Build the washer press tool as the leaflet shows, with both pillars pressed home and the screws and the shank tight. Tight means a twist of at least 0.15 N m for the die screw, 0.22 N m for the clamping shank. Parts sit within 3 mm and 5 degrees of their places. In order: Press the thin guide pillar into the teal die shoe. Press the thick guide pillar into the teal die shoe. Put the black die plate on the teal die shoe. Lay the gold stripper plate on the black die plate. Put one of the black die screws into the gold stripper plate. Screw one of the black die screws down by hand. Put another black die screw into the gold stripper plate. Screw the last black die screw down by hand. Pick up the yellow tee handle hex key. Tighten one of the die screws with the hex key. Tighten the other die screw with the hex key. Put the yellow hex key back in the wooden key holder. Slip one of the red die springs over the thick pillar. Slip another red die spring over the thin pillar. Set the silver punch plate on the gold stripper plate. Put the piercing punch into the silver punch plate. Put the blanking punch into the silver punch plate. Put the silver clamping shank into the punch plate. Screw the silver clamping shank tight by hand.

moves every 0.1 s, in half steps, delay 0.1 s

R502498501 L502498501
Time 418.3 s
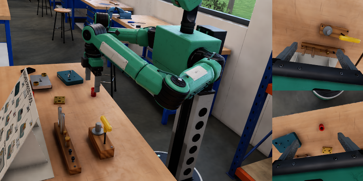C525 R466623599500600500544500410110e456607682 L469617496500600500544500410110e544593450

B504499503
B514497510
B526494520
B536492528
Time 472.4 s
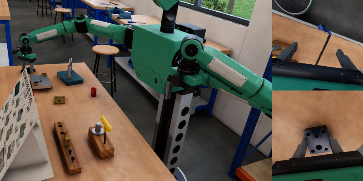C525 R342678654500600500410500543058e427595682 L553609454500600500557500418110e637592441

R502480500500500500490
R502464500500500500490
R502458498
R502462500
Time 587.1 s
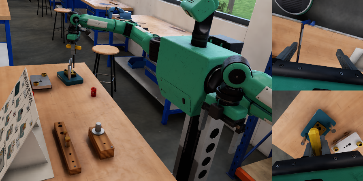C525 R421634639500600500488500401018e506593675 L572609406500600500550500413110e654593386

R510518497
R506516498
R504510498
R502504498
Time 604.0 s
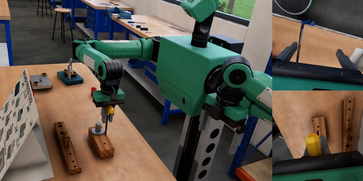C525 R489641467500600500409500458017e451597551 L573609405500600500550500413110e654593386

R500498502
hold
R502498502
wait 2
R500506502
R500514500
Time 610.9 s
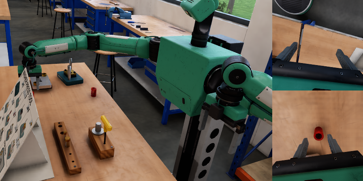C525 R381663560500600500407500462054e453604620 L572609406500600500550500413110e655593386

hold
R504496498
hold
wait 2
R498508502
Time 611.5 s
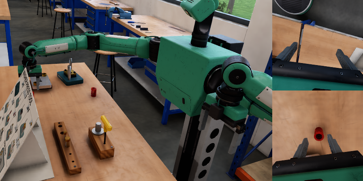C525 R382663560500600500407500462054e453604620 L572609406500600500550500413110e655593386

R494518502
R494530500
R498536500
R498530502
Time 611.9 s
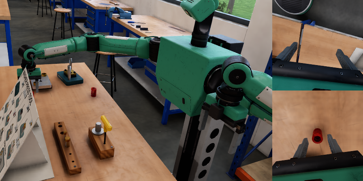C525 R380669560500600500407500462054e453606618 L572609406500600500550500413110e655593386

R500518502
R502508502
hold
hold
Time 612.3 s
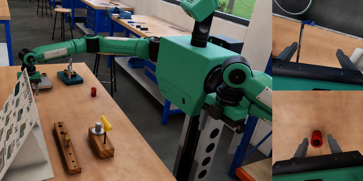C525 R380672560500600500407500462054e453608618 L572609406500600500550500413110e655593386

R502496500500500500460
R502498500500500500460
R502498500500500502460
R502498502500500502470
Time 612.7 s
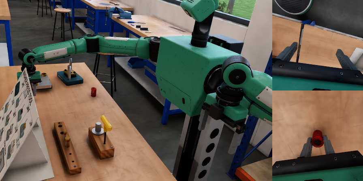C525 R380671560500600500407500462030e453607618 L572609406500600500550500413110e655593386

R502496502
R502482502
R502468502
R502464500
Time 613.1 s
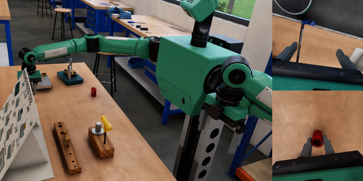C525 R380668560499600500407499462030e453606619 L572609406500600500550500413110e655593386

R502468500
R502478500
hold
hold
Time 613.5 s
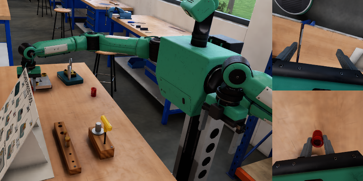C525 R380664560499600500407500462030e453605619 L572609406500600500550500413110e655593386

hold
R506488506
R509476513
R518464529
R529456548
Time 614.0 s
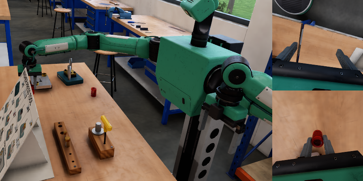C525 R382660563499600500407500462030e454603623 L572609406500600500550500413110e655593386

R539452569498498498500
R544454583
R548456588
R552458586
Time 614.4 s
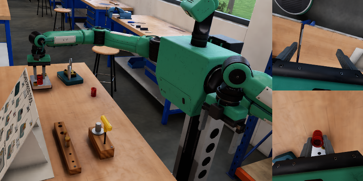C525 R391650580500600500408500461030e463600639 L573609406500600500550500413110e655593386

R554458590
R556458592502498500500
R554454592
R552454590
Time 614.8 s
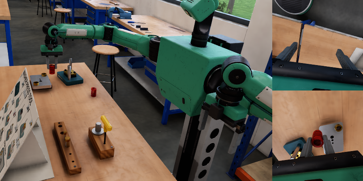C525 R402641600499600500408499460030e477597655 L572609406500600500550500413110e655593386

R552460590
R552468586
R547476575500498498500
R540486563
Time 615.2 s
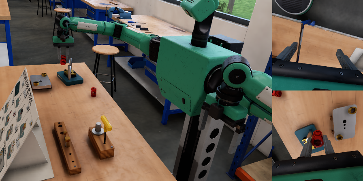C525 R413634618500600500408500460030e491595667 L572609406500600500550500413110e654593386

R525500544
R514512525
R507518509
R504516500
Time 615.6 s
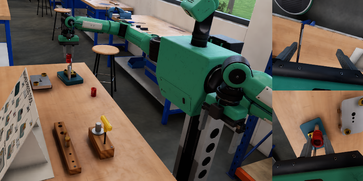C525 R416636625500600500409500460030e497594670 L572609406500600500550500413110e654593386

hold
R502500500
hold
hold
R506502500
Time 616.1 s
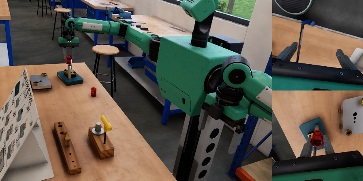C525 R416638625500600500408500460030e497594670 L572609406500600500550500413110e654593386

R508506501
R508506501
R506504500
R504502500
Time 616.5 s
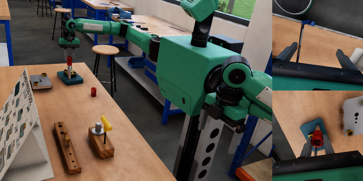C525 R417639625500600500408500460030e498594671 L572609406500600500550500413110e654593386

hold
hold
hold
R502504500
R502512500
